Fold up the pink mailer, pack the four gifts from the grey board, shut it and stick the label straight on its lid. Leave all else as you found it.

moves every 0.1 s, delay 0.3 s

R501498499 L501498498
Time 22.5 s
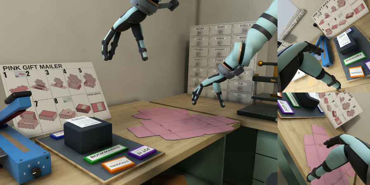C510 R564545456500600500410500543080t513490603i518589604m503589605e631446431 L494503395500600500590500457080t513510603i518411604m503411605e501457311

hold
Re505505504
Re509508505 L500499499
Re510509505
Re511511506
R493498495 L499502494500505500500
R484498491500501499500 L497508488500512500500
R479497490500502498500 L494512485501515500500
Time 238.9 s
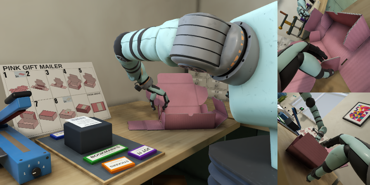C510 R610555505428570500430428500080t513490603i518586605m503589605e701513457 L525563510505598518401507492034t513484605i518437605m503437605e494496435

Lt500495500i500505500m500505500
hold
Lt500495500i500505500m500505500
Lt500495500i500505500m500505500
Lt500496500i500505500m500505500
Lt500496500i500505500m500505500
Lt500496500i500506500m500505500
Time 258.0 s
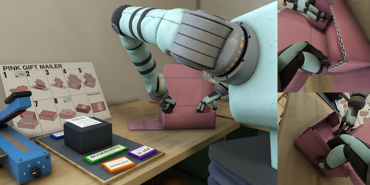C510 R578570501498599510401500488022t513525603i517560606m503559605e650475484 L532569503483590540416508446000t512467604i518458605m503456605e493476432

Rt501512496i499487496m500494498
Rt501513496i499486496m500493498
Rt501514496i500485496
Rt502515496m501492498
Rt502516495i500484496
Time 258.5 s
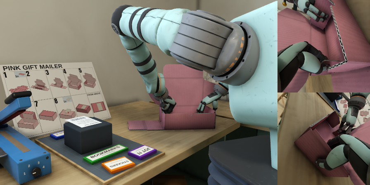C510 R578570501498599510401500488020t513526603i517559605m503558605e650475484 L532569503483590540416508446000t512467604i518458605m502456605e493477432

Rt502518494i499483495m501491497
Rt502519493i499482495
Rt502520492i499482494m500490496
hold
Rt502522491i500481493m500490496
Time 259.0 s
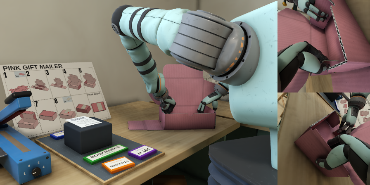C510 R578570501498599510401500488018t513526603i517558606m504557605e650475484 L532569503483590540416508446000t512467604i518458605m502456605e493477432

hold
Rt503523490i499479492m500489496
Rt503524490
Rt503525489i499479492 Lt507472485
hold
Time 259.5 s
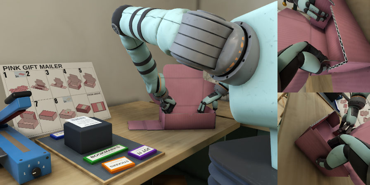C510 R578570501498599510401500488017t513527603i518557606m504556605e650475484 L532569503483590540416508446000t512467604i518458605m502456605e493477432

R499499500500500498500t504526488i501479491m501489495
R498499499501500496500
R498500499501500496500 L499503499
R498500499500500495500
R498500499500500495500
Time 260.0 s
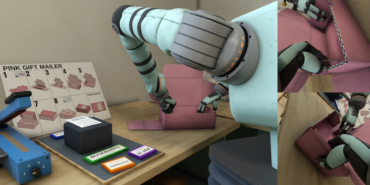C510 R578571502501599511401502488015t513527603i519555605m504555605e647473484 L532569503482590540416507446000t512467604i518458605m502456605e493477432

R498501498501500495500i497481493m500492497
R498501498501500495500
R498502498500499496500
R499502499500499496500
R499503499501500495500
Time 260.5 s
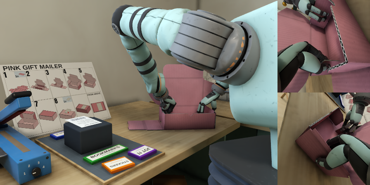C510 R578571501509599512401511489013t514527603i520553605m504553604e640469482 L532569503482590540416507446000t512467604i518458605m502456605e493477432

R499503499501500495500
R499503499500500495500
hold
hold
hold
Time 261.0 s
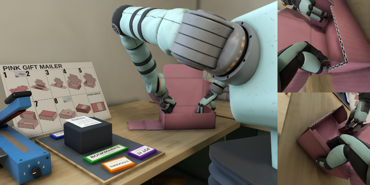C510 R578571501517598513402519488011t513528603i519552605m504551603e633466481 L532569503482590540416508446000t512467604i518458605m502456605e493477432

hold
hold
L498496499t503485494i498512494m501504498
Rt503527487i498485493m500495498 L497493498t500501500i500501500m500501500
L498489498i499499500m500499500
L498485498t499500499i496497500m500498500
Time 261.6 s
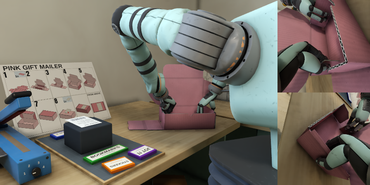C510 R578571501519597513403520489011t513528603i519551604m504551603e632466481 L532569503482590540416507446000t512467604i518458605m502456605e493476432

L499483498t499500499i498497499m500498499
L501481497t500501499i500495500m500497499
L501481497t500507500i500486500m500491500
Rt503522490i499484494 L501483497t500511500i500486500m500489500
L501489497t500508501
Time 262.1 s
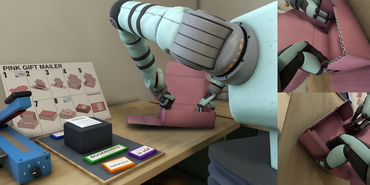C510 R578572501519597513403520488008t513530602i518551604m504551603e632466481 L531562502483590540416507446003t512470604i518457606m502453605e492470429

Lm501495500
hold
Lt501500500
hold
hold
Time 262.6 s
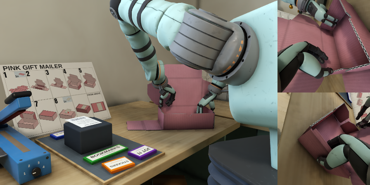C510 R578572501519597513403520488008t513531602i518551604m504551603e632466481 L531557501483590539416507446024t512479605i518443605m503442605e492466428

L501499500
hold
L501499500
hold
hold
L515496494501504497500t500497500i500502500m500502500
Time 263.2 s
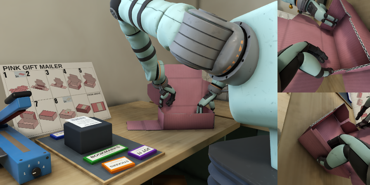C510 R578572501519597513403520488008t513531602i518551604m504551603e632466481 L531557502483590539416507446024t513479604i518442605m503442605e493466428

L529494489501508495500t500495500i500505500m500504500
L533493487501509494500t500495500m500504500
L534493487501509493500t500496500i500505500m500504500
Rt504525489i498481492m500492498 L534493488501509493500t500496500i500505500m500504500
L534494488501510494500t500496500i500505500m500504500
L534494488502510494500t500496500i500505500m500504500
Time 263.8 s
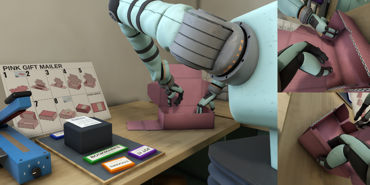C510 R578572501519597513403520488008t513531602i518551604m504551603e632466481 L543555497494591542411514456016t513475604i518447605m503445605e491469428

L534495489502509493500t500496500i500505500m500504500
L533498492501509492500t500496500i500505500m500504500
L532502494501508492500t500495500i500506500m500505500
L532503495501508492500t500495500m500505500
L529503496501508492500t499495500m500505500
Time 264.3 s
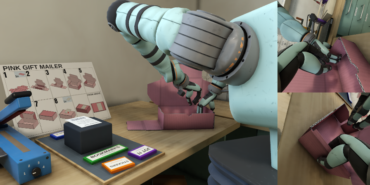C510 R578572501519597513403520488007t512531603i514550604m503551604e632466481 L563552491512589544407526473005t513470605i518453606m503451605e490477430

L517502497500505495500t500496499i499504499m500501500
Lt501486494i499510496m500504498
L501499499t502480491i498514494m500506497
Lt504471484i498520490m501509495
Lt504476488i497515492m501507496
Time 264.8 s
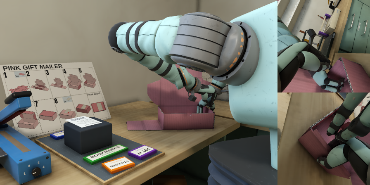C510 R578572501519597513403520488007t512531603i514550604m503550604e632466481 L577554490528587542408537484000t512465605i518457606m503457605e490489433

Lt504481491i497510495m501506497
Lt505481490i498511494m500507496
Lt504482491i498511494
Lt504484493i498510495m500507497
Lt504484492
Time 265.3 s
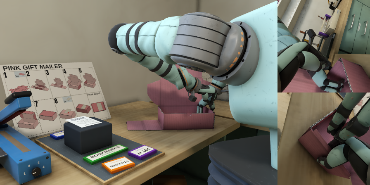C510 R578572501519597513403520488007t512531603i514550604m503550604e632466481 L577554490528586542409537484000t511458603i517462604m504457605e490490433

Rt504525487m500492496 Lt506476486i498515491m500510495
Lt505483491i499512494m500508496
Li499511494
Li499510495m503506497
hold
Rt503524488i503482492 Lt506481490i499512494m502507496
Lm501508495
Lt505483491i499511494m500508496
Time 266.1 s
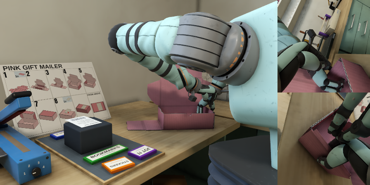C510 R578572501519597513403520488006t512531603i514550604m503550604e632466481 L577554490528586542409537484000t510458602i517462604m503457605e490490433

Lt504486493i499510495m501507496
Lt505484491i499511494
Lt506479488i499514492m501509495
Lt506476485i498516490m500511494
L501501500
L504506502i498515491
L505509502
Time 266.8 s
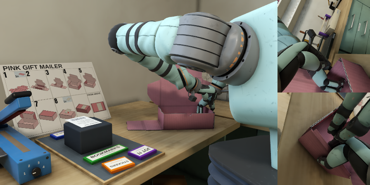C510 R578572501519597513403520488006t512531603i515550604m503550604e632466481 L577554490528586542409537484000t510458602i517463603m503457605e490490433

L503509501
L501507500
L500506499t505479488m497511494
L499507499500500500500t504484492i498512494m497510495
L499508499t504489495i498509496m497508496
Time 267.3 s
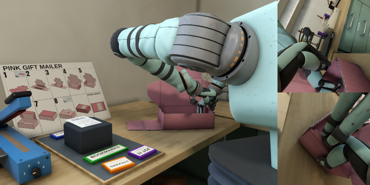C510 R578572501519597513403520488006t512532602i515550604m503550604e632466481 L579558491528586542409537484000t511457602i518463603m507455606e491493434

Lt503493497i499505497m499506497
L500508499t503498499i499502499m500503498
Lt503499500
L500508500
hold
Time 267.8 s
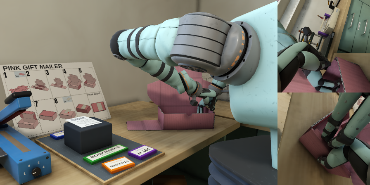C510 R578572501519597513403520488004t511532602i515549604m503549604e632467481 L578558491528586543409538484000t510458602i517463604m503456606e491494434

Li500502499
L500509500
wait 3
Rt502519492i501485494m501495498
Rt502515494i502488495m501497498
Rt501512496i502490497m500498499
Rt501509497i502492497
Rt500508498i500495499m500499500
Rt500507498i500496499
Ri499497499m501500500 L501508500
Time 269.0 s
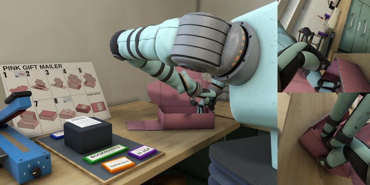C510 R578572501519597513403520489005t512531603i518549605m503549603e632467481 L578558490528586543409538484000t510459602i517462604m503456606e491495434

Rt500509498i499495499m500498500
hold
Rt501508498 L500508500
hold
Rm500499499
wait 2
Ri500496498m500499500 L501496499500507501500
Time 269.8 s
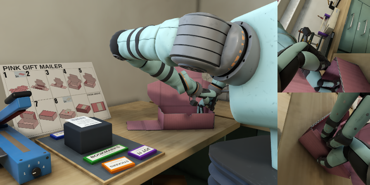C510 R578572501519597513403520488006t511531604i517549605m503549604e632467481 L578558490528586543409538484000t510459602i517462604m503456606e491495434

L502493499500513501500
L501495499500514500500i500501500
L500497497500514500500t504497499i500502499
L500498498499514500500t504496499m501504498
L500499499499514500500
L499499500499514500500t504494498i499504499m500505498
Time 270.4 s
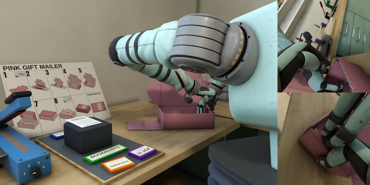C510 R578572501519597513403520488006t512531604i518549605m503549604e632466481 L579556490536586536407537503000t510459602i517462604m503456606e490500433

L500499499499513500500t504493497i499505498m500506497
L500498499500508500500t504493497
L500499499
hold
Lt504492496i499506497
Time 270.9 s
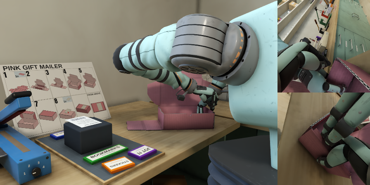C510 R578572501519597513403520488006t512531604i518549605m503549604e632466481 L579556490543587525410537524000t510458602i517462604m503456606e494505435

Lt504491496m501506497
Lt505488494i499508496m501507496
Lt506486494i500509496m501508496
Rt501504499i500498500 Lt506485493i499509496
Rt501500500i500499500m500499500 Lt503493497i498503498m501505497
Rt500499500i500501500m500501500 Lt503495498i499502499m501505498
Lt503494498i499503499
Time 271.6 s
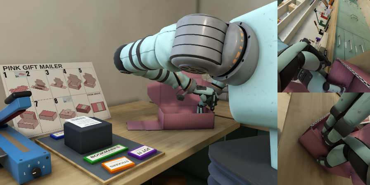C510 R578572501519597513403520488006t512531604i518549605m503549604e632466481 L579556490543587525410537525000t511457602i518463604m503456606e494505435

Lt505481490i499512494m501510495
Lt505484492i498510495
Lt503495499i499502499m500505498
Lt504494498i500502499m500506497
Lt503496499i499501500m500505498
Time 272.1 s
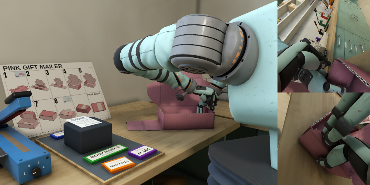C510 R578572501519597513403520488009t512529604i518551605m503551604e632466481 L579556490543587525410537524000t510457602i518464603m503456606e494505435

Rt500501500i500499500 Lt504491496i499505498m501507497
Lt503501500i500499500m501504498
Lt503497499i500502499m501505498
Rt500502499i500498499
hold
Lt503500500i500499500m501503498
Lt503502501i500497501m501502499
Lt503501501i500498501m500503499
Lt503496499i499501500m500505498
Lt503499500i499500500m500504498
Lt503502500i500499500m501503498
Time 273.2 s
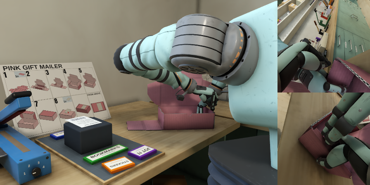C510 R578572501519597513403520488008t512529603i518551605m503551604e632466481 L579556490543587525410537524000t510459603i518462604m503456606e494505435

Lt503497499i500502499m501504497
Rt499502500 Lt503495499i500503499
Lt504488495i499506497m501507496
Lt503495498i500502499m500505498
Rm500499500 Lt503494497i500503498m500506497
Rt500503499 L500501499t505485493i499509496m501509496
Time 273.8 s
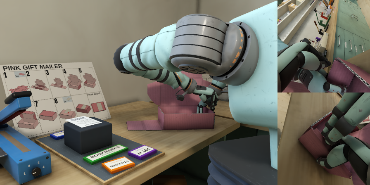C510 R578572501519597513403520488008t512529604i518551605m503551604e632466481 L579556490543587525410537524000t510458603i517462604m503456606e494505435

L500503499t505482490i498511494m501510494
L500505499t505481489i498512494m501511494
L500506498t502500500i499499500m500504498
L500507499t505481490i497514492m503510495
L500507499t505486493i498512493m503508496
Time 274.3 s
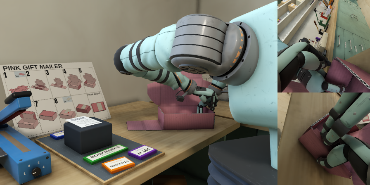C510 R578572501519597513403520488008t512530604i518550605m503550605e632466481 L579557490543587525411537524000t510456602i518464603m502457606e494506435

Lt504490496i499509495m501507496
L499507499t502495498i499505497m498506497
Ri499498500 Lt502499500i500502499m500504498
Rt501502499m500500499 L499507499i500503499
L500508499m501504498
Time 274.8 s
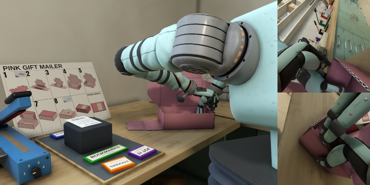C510 R578572501519597513403520488007t511530604i518551605m503550605e632467481 L579558490543587525411538524000t511456602i517463603m503456606e494506435

Rt501502500i500498500
L500507498
Rt501502500
hold
Ri501498499
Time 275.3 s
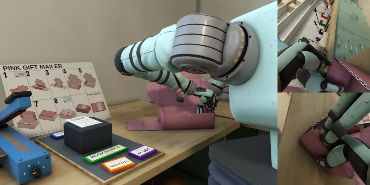C510 R578572501519597513403520488008t512530604i517550605m503550604e632467481 L579558490543587525411538524000t511457602i518463604m503456606e494506435

Rm500500501
hold
Ri500498499
Rt501502499
hold
hold
hold
hold
Ri499498499
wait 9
Ri501499500
Rt500502500
hold
hold
hold
hold
Ri499498499
Rt500502499
hold
hold
hold
hold
hold
hold
hold
Ri500498500
hold
hold
hold
hold
hold
hold
hold
hold
Ri501499499
Rt501502499
hold
hold
hold
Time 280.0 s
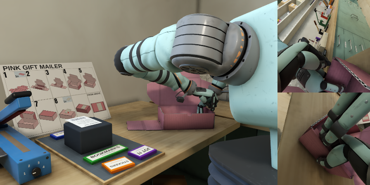C510 R578572501519597513403520488008t512530603i519550604m503551605e632467481 L579558490543587525411538524000t511457602i518463604m503456606e494506435

Rt500502500i499498500
L500507499
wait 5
L500499499500500500500
hold
L499499498
L498499498500500501500
Ri500499499 L497499499
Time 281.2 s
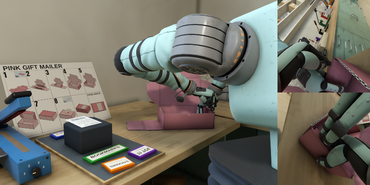C510 R578572501519597513403520488008t512530604i518550605m503551605e632467481 L579558490543587525411538524000t511457602i518463604m503456606e494506435

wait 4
Rm500499499
L499501499
Ri500498500 L499503499
Rt499501499 L500506499
L500508499
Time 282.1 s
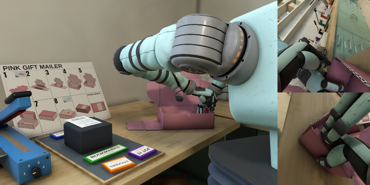C510 R578572501519597513403520488008t512530604i518551604m503551605e632466481 L578558490543587525410537524000t511457602i518462604m503456606e493506435

L500508499
Rt500501500 L500509499
hold
L500510499
hold
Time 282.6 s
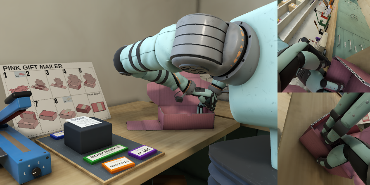C510 R578572501519597513403520488008t511530603i518551605m503550604e632467481 L578558490543587525410537524000t511457603i518462604m503456606e493506435

Rt501501500i499497500
Ri499497499
hold
Ri500497499 L501509499
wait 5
Ri501498498
hold
hold
hold
Ri500498500
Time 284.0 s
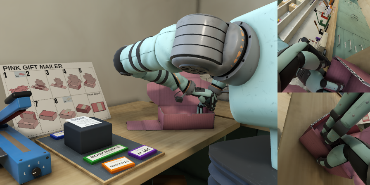C510 R578572501519597513403520488008t512530604i518550604m503550604e632467481 L578558490543587525411538524000t511457603i518462604m503456606e493506435

hold
Rt501502499
Ri499497500
hold
Rm500500501
hold
Ri500498499
Rm500500499
hold
hold
hold
Rt500501500
hold
hold
hold
hold
hold
hold
hold
hold
Rt500502500
hold
hold
hold
hold
hold
hold
hold
Rt500501499
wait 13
Rt500502500
hold
hold
hold
hold
hold
hold
hold
Ri499498499
hold
hold
hold
Rt500501499i500498500
hold
Ri501498500
hold
hold
hold
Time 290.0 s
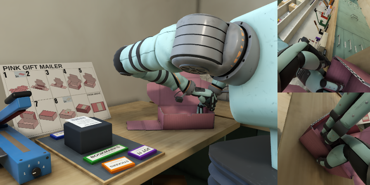C510 R578572501519597513403520488008t512530603i518550605m503551604e632467481 L578558490543587525411538524000t511457603i518462604m503456606e493506435

Ri500498499
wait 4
R501497500501500507500t500499500i500500499m500501500
R502494499501501514500
R503492499501501517500i499501499 L501510500
R503492499501501517500i500501500
R502493499501501517500i500502501
R501494500501501516500t500498500
R501496501501501510500m500501501
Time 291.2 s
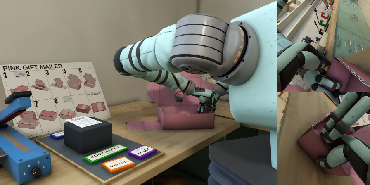C510 R578570501499599514401501490010t512529603i518551604m503552604e651474483 L578558490543587525411538524000t511457603i518462604m503456606e494507435

Rt500499501
Rt501499501
R499499500t501499501i500501501
Rt501499500m501501500
hold
